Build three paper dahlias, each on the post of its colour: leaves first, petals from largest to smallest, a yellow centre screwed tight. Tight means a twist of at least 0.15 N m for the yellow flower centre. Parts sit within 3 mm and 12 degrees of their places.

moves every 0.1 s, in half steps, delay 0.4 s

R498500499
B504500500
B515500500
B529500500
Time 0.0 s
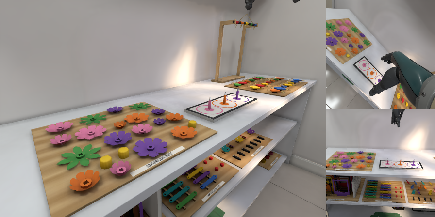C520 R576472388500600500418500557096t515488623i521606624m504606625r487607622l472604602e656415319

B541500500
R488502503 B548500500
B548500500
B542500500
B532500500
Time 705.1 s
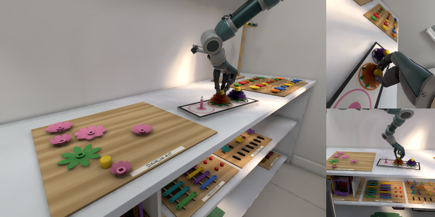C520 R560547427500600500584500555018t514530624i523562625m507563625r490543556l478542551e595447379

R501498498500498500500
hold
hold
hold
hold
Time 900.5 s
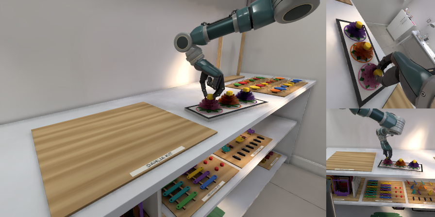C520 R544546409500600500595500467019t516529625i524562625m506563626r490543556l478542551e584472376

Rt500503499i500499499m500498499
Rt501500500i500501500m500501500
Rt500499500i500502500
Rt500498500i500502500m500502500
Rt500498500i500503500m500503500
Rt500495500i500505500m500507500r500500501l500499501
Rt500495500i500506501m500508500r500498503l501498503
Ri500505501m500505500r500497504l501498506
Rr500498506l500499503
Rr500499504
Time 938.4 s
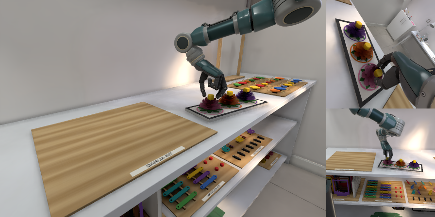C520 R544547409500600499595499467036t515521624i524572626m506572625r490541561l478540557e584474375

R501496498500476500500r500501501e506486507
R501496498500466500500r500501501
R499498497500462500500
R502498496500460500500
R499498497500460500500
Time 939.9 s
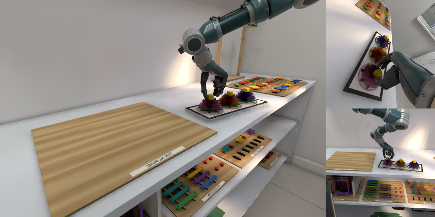C520 R544546409500600500588500548036t515521624i524572625m506572625r490540566l478540559e592461377

R500498496502462501500
R500498496500460500500
R500498500500460500500
R501500498500462500500
R499500497499462502500
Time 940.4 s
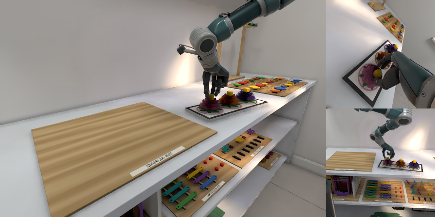C520 R544546409500600500565499576036t515521624i524572625m506572625r490540566l478540559e596453377

R499498497499460502500
R499496497502460501500
R502498496500462500500
R499498497500462500500
R499500497500460500500
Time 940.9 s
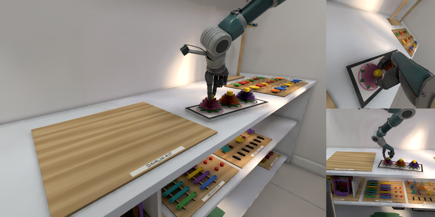C520 R544546409500600500533500594036t515521624i524572625m506572625r490540566l478540559e598444378

R499500497500460500500
R501500498500462500500
R501498498502462501500
R500498496501460503500
R500500496499462502500
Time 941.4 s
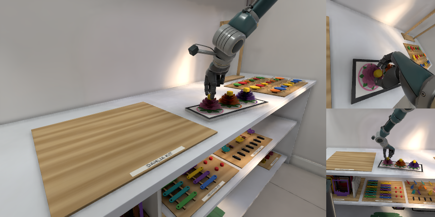C520 R544547409500600500497500600036t515521624i524572625m506572625r490540566l478540559e598435379

R501500498500472500500
R501500498500484500500
R499498497500492500500
R499498497
hold
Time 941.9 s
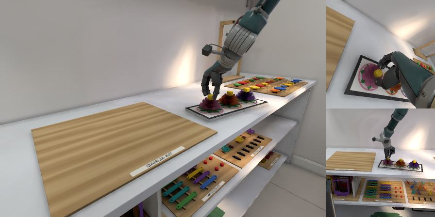C520 R544547409500600500466500594036t515521624i524572625m506572625r490540566l478540559e597430379

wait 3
R498498499
hold
R498500499
hold
hold
R502498496t500502500i500498500m500497500
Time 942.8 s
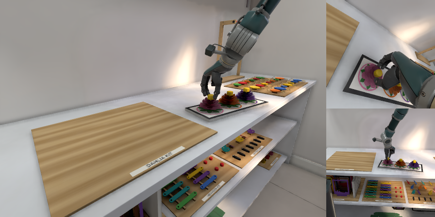C520 R544547409500600500461500592036t515521624i524572625m506572625r490540566l478540559e597429379

R502498495t500504500i500495500m500495500
R502498495
Rt500503500i500495500m500495500
Rt500503500i500495500m500495500
Ri500495500m500495500
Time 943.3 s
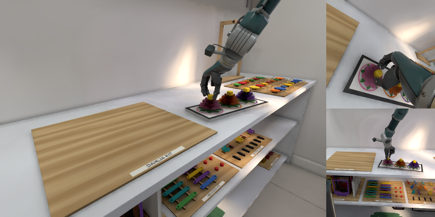C520 R544547409500600500461500592032t515523624i524570625m506569625r490540566l478540559e597429379

Rt500503500i500495500m500495500
Rt500503501i500495500m500501500
Rt500501500i500499500m500499499
Rt501505499i499498499m500497499r500500499l500500499
Rm500496499r500500497l501500497
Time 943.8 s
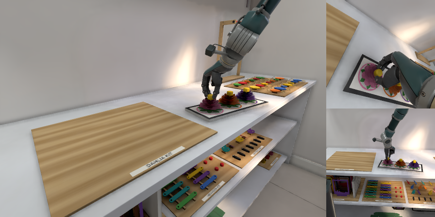C520 R544547409500600500461500592022t515527624i524563626m506563626r490540566l478540559e597429379

Rt501504499
Rt500504499i500497499r500500497
Rr500500497l500500498
Rl500500498
Rr500501498
Rr499501498l500501498
hold
R502498496
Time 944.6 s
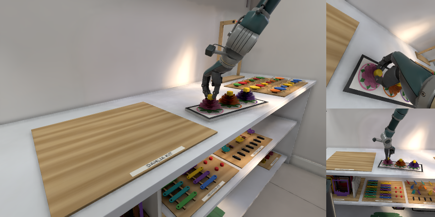C520 R544547409500600500461500592020t515528624i524562625m506563626r491540561l479540555e597428379

hold
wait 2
R499500497500506500500
R499500497500512500500
R499498497500522500500
R501498498500532500500
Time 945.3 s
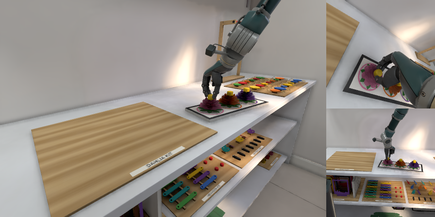C520 R544547408500600500461500592020t515527624i524562625m506563625r490541559l478541553e597428379

R501498498500536500500
R501498498502538501500
R501498498502538501500
R501500498500536500500
R501498498501536498500
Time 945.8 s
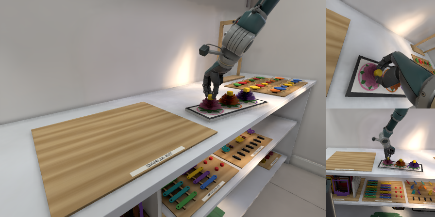C520 R544547408500600500482500598020t514527624i524562625m506563626r490541559l478541553e598432379

R501498498501538498500t502505499r500501499
R501500498500538500500
R501500498500536500500
R500500496500536500500
R499500497500536500500
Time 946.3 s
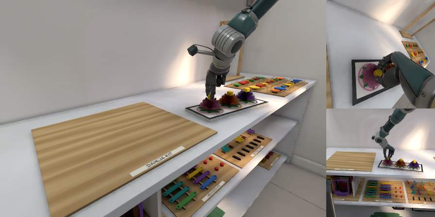C520 R544547409500600501514499599020t514527624i524561625m506563625r490541559l478541553e598438378

R501500498500538500500
R501498498500538500500t502506499
R499498497500536500500t502507498i499497499m500496498r500501499l500501499
R499500497501536498500t502505499i499498500m500497499
R499498497501538498500t501505499
